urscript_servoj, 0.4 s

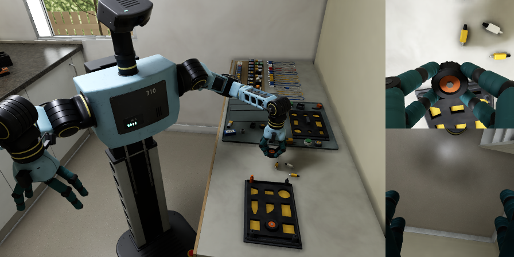R joints 144 84 -111 124 114 -113 -11, 328 -334 401, 0 0 -100, 57 82 0, 112, tips 19 -66 131, 19 66 131, -19 66 131, -19 -66 131. L joints -34 51 33 119 -121 99 39, 305 461 115, -1 1 -100, 82 57 -1, 23, tips 19 20 130, 19 -19 130, -19 -19 130, -19 19 130. Torso joints 763. Base. Camera 874 -286 881, -69 44 -58, 56 82 -5
servoj([2.5154, 1.4598, -1.9430, 2.1574, 1.9884, -1.9809, -0.1956]) # right
rq_move(0) # right
set_thumb([0.019, -0.066, 0.131]) # right
set_index([0.019, 0.066, 0.131]) # right
set_middle([-0.019, 0.066, 0.131]) # right
set_ring([-0.019, -0.066, 0.131]) # right
servoj([-0.5850, 0.8985, 0.5683, 2.0705, -2.1188, 1.7303, 0.6854]) # left
rq_move(203) # left
set_thumb([0.019, 0.020, 0.130]) # left
set_index([0.019, -0.019, 0.130]) # left
set_middle([-0.019, -0.019, 0.130]) # left
set_ring([-0.019, 0.019, 0.130]) # left
set_torso([0.763])
set_base([0.000, 0.000, 0.0000])

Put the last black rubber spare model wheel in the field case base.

servoj([2.5154, 1.4619, -1.9432, 2.1588, 1.9884, -1.9813, -0.1956]) # right
servoj([0.0310, 1.0202, -0.0420, 1.8406, -2.1014, 1.6996, 0.8212]) # left
rq_move(237) # left
set_thumb([0.018, 0.010, 0.127]) # left
set_index([0.019, -0.002, 0.124]) # left
set_middle([-0.019, -0.003, 0.124]) # left
set_ring([-0.019, 0.001, 0.124]) # left
set_base([0.000, 0.000, 0.0001])
